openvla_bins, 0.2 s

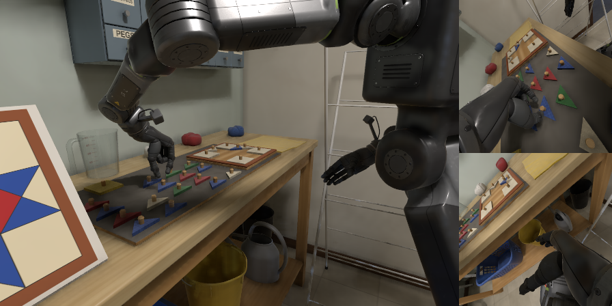R 358 74 913, -71 58 -40, -36 20 91, 96, tips 15 -12 123, 21 106 124, 4 106 125, -13 107 122, -28 104 102. L -186 52 763, 1 97 26, -53 23 -82, 11, tips 15 -28 124, 15 -65 125, 7 -43 74, -10 -40 66, -22 -39 59. Base. Camera 305, -1 -97 -26

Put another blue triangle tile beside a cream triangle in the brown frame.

128 128 128 128 128 128 255 128 128 128 128 128 128 128 128 128 128 128 128 128 128 128 128 134 131 128 128 128 29 128 128 128 128 128 128 128 128 128 128 128 128 128 128 128 128 128 128
